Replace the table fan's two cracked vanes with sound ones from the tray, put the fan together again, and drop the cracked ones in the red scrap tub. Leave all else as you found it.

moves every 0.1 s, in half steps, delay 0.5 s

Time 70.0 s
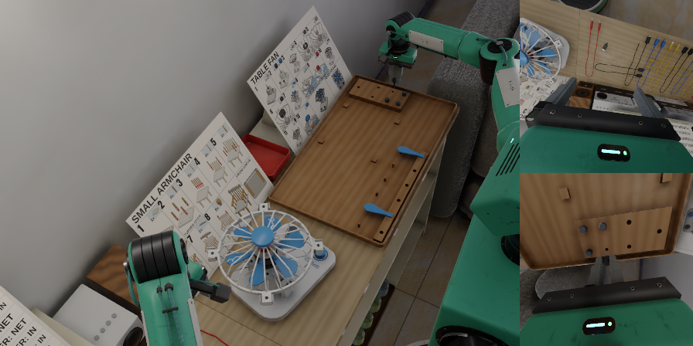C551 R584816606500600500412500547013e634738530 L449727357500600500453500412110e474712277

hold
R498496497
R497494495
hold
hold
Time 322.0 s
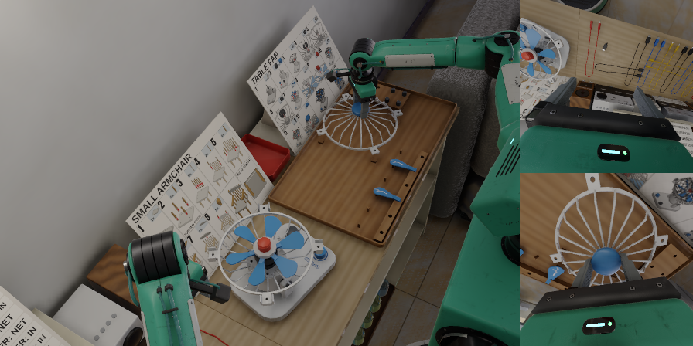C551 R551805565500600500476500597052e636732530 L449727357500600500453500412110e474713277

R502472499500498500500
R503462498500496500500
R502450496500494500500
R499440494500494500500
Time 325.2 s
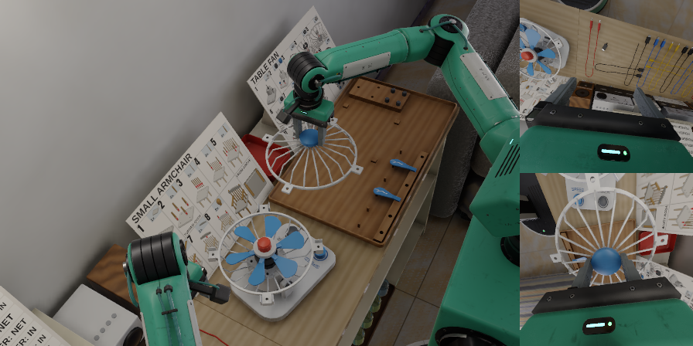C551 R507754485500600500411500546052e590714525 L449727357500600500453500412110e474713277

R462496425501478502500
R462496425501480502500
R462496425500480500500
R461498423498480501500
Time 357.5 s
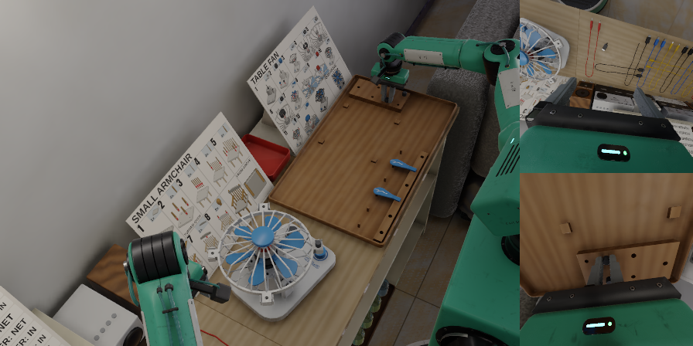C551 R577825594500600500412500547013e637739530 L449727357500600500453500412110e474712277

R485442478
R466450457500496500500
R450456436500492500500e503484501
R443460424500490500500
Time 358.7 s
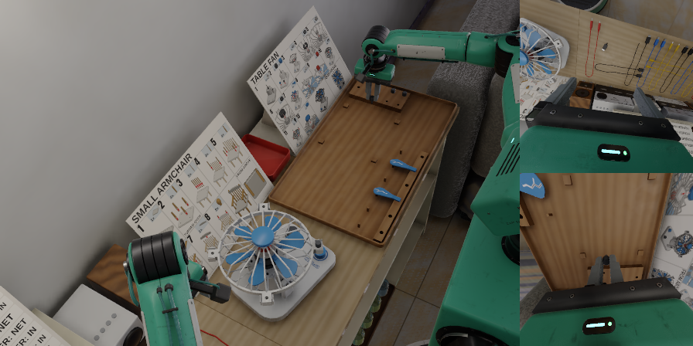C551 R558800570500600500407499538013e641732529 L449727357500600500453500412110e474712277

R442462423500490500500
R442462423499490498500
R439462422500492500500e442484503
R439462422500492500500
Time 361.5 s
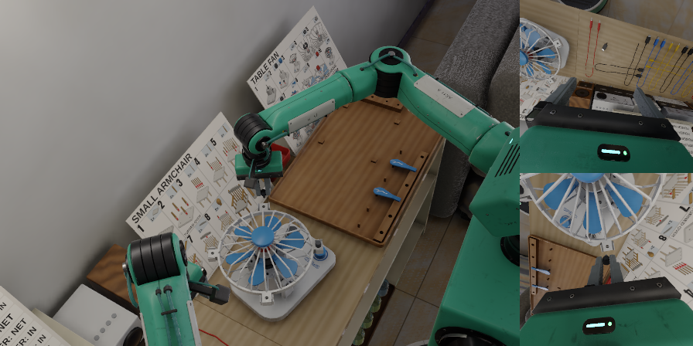C551 R477776464500600500400500497013e559722510 L449727357500600500453500412110e474712277

hold
hold
R505500501
R506500503
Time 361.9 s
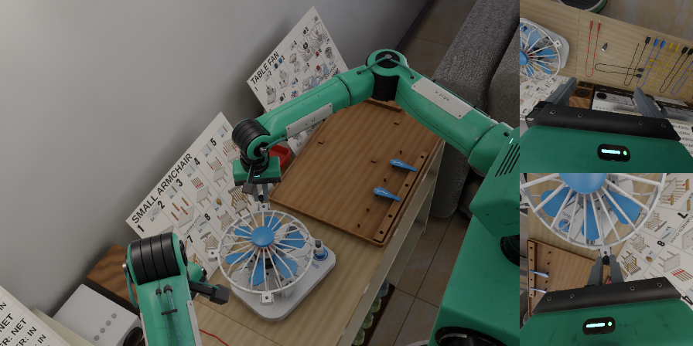C551 R476777462500600500400500497013e558723509 L449727357500600500453500412110e474712277

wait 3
R502500499
R503504501
R501508502
R501510502
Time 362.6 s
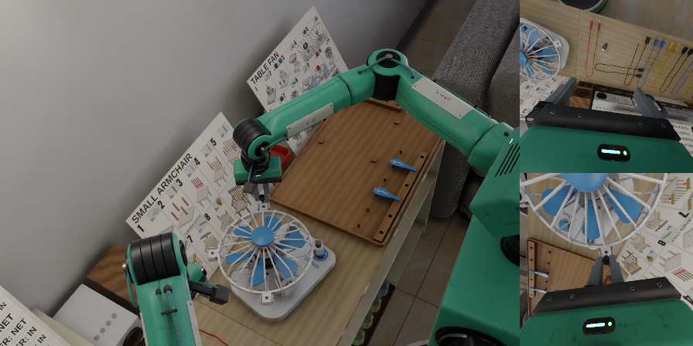C551 R477777463500600500400500497013e558723509 L449727357500600500453500412110e474712277

R503514501
R503514501
R503510501
R503506501
hold
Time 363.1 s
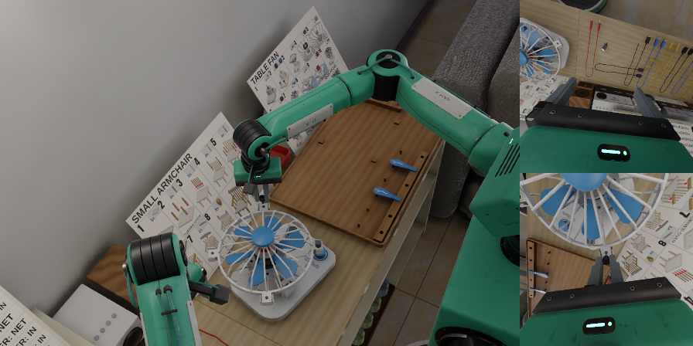C551 R477778463500600500400500497013e558724509 L449727357500600500453500412110e474712277

hold
hold
hold
R504500500
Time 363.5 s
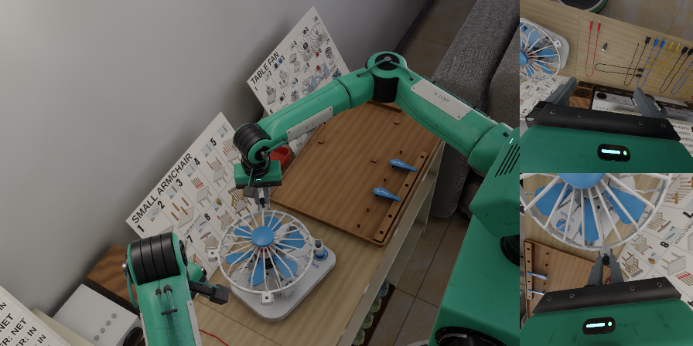C551 R476782463500600500400500497013e558725509 L449727357500600500453500412110e474712277

R504502500
R504504500
R503504501
R503506498
R503508498
R504510500
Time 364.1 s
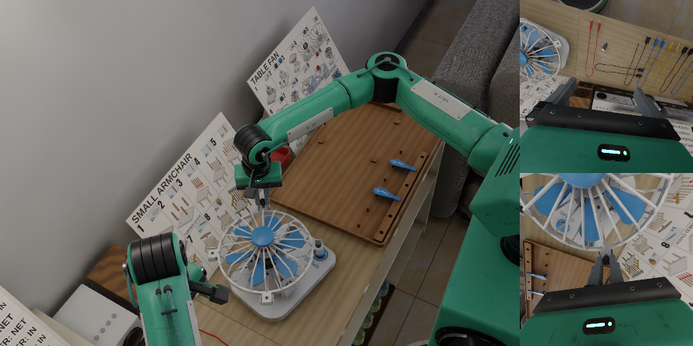C551 R477782463500600500400500497013e558725509 L449727357500600500453500412110e474712277

R504512500
R504510500
R504508500
hold
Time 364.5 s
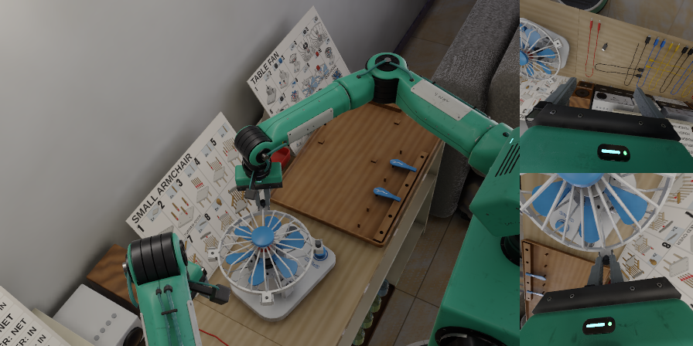C551 R477783463499600500400499497013e558726509 L449727357500600500453500412110e474712277

R504510500
hold
R504512500
hold
R504512500
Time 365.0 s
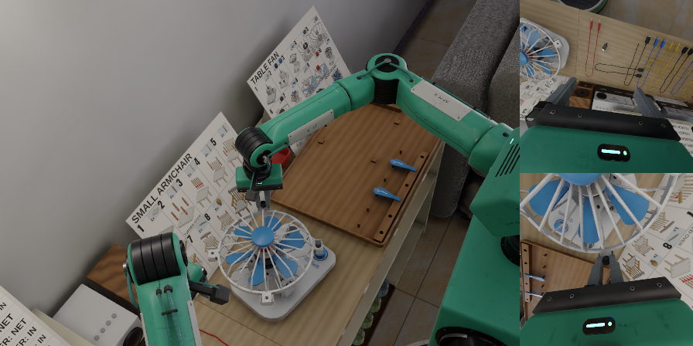C551 R477784463499600500400499497013e558727509 L449727357500600500453500412110e474712277

hold
hold
hold
hold
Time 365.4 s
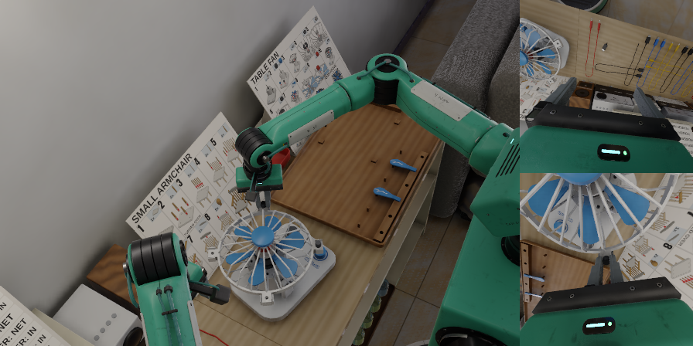C551 R477785463499600500400499497013e558727510 L449727357500600500453500412110e474712277

R504508500
R504510500
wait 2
R503504498
R503502498
R504500500
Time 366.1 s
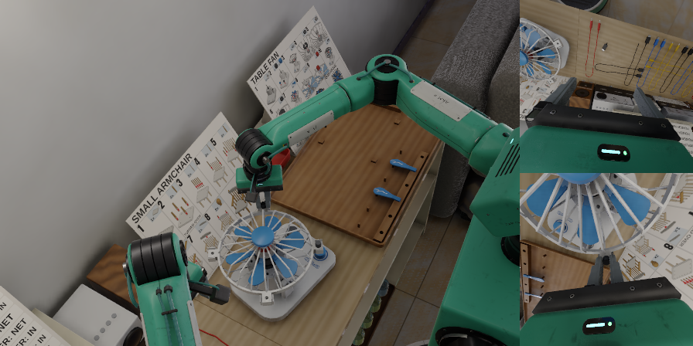C551 R477786463499600500400499497013e558727509 L449727357500600500453500412110e474712277

R504498500
hold
hold
R504498500500500500514
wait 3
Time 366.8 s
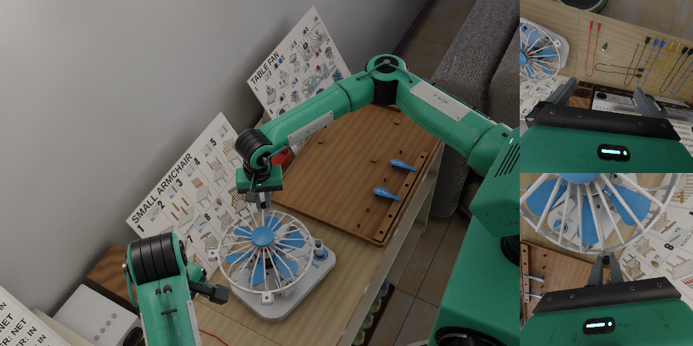C551 R477786463500600500400500497013e558727509 L449727357500600500453500412110e474712277

hold
hold
hold
hold
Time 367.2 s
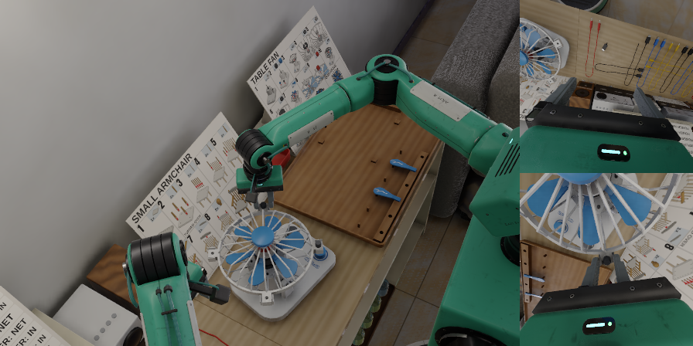C551 R477786463500600500400500497027e558727510 L449727357500600500453500412110e474712277

R502486499
R502474499e495482496
R503458501
R508448507
R522452527500502500500
R540470551500504500500
R556488570500506500500
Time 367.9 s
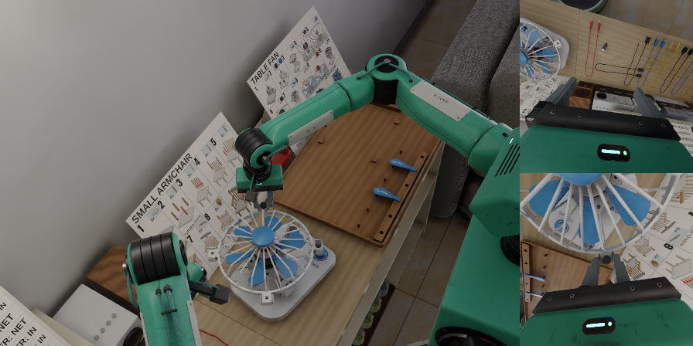C551 R477783463500600500400500497027e558725509 L449727357500600500453500412110e474712276

R563500579500508500500
R568506583500510500500
R570508582500508500500
R570506582500508500500
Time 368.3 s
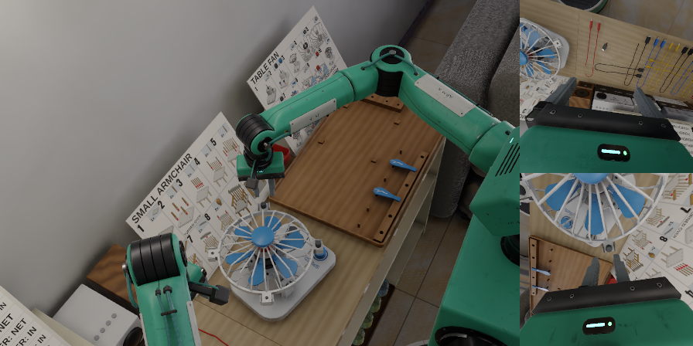C551 R481775468500600500400500498027e563721513 L449728357500600500453500412110e474712276

R569506580500508500500
R566504580500508500500
R564504581499508498500e575500519
R565506582499508498500
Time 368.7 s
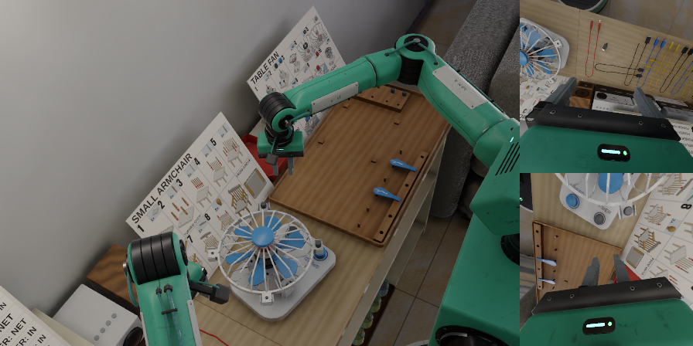C551 R495776485499600500400499504027e580723523 L449727357500600500453500412110e474712276

R567508581502508499500
R569508580502508499500
R570512578500508500500
R570514578500510500500
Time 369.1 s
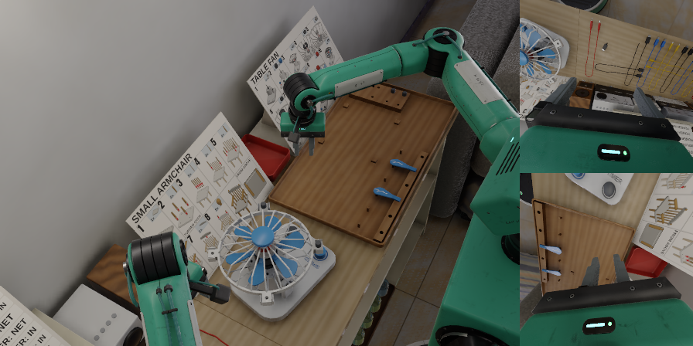C551 R508777502499600500401499510027e598724529 L449727357500600500453500412110e474712277

R570516578500510500500e567504501
R570516578502508499500
R570514578502508499500
R571516577500508500500
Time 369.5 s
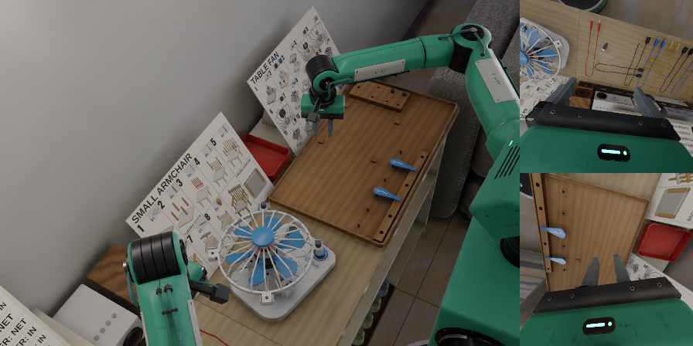C551 R521779518500600500401500515027e611725531 L449727357500600500453500412110e474713277

R570516575500508500500
R570518575500508500500
R568516574502508499500
R568514574502508499500
